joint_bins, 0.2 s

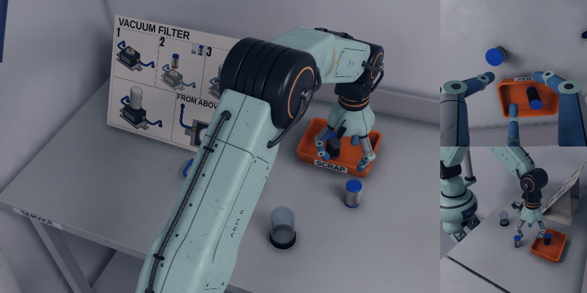R joints 9 38 78 1 56 -64, 572 -96 97, 0 0 -100, 58 81 0, 74, tips 0 -45 146, 39 22 146, -39 23 146. Torso joints 280. Base. Camera -214 -246 917, 61 37 -70, 43 -90 -10

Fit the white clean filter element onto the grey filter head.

134 118 147 129 118 121 134 128 128 128 128 128 128 128 128 128 128 128 128 128
